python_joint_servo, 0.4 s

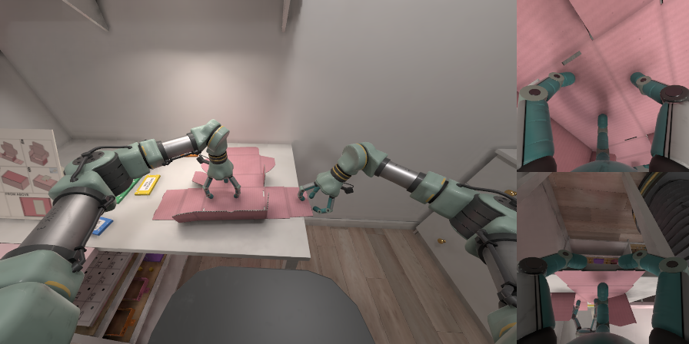R joints 72 43 -77 89 -106 86 41, 528 -167 -1, -4 46 -89, -90 38 23, 49, tips 0 -33 133, 28 16 133, -28 16 134. L joints 82 28 -85 83 -132 110 23, 560 156 17, -1 0 -100, 100 7 -1, 90, tips 0 53 147, 46 -27 147, -46 -27 146. Torso joints 256. Base. Camera 107 3 519, 75 3 -66, 5 -100 0
right.servo_j([1.258, 0.756, -1.352, 1.547, -1.857, 1.507, 0.718])
right.gripper.move(0.049)
right.move_thumb(0.000, -0.033, 0.133)
right.move_index(0.028, 0.016, 0.133)
right.move_middle(-0.028, 0.016, 0.134)
left.servo_j([1.434, 0.496, -1.486, 1.447, -2.311, 1.924, 0.397])
left.gripper.move(0.090)
left.move_thumb(0.000, 0.053, 0.147)
left.move_index(0.046, -0.027, 0.147)
left.move_middle(-0.046, -0.027, 0.146)
torso.move(0.256)
base.move(0.000, 0.000, 0.000)

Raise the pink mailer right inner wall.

right.servo_j([1.223, 0.730, -1.330, 1.557, -1.845, 1.466, 0.752])
right.gripper.move(0.050)
right.move_middle(-0.029, 0.016, 0.133)
left.servo_j([1.411, 0.497, -1.483, 1.452, -2.321, 1.902, 0.414])
left.gripper.move(0.091)
left.move_thumb(0.000, 0.054, 0.147)
left.move_index(0.040, -0.024, 0.148)
left.move_middle(-0.052, -0.029, 0.148)
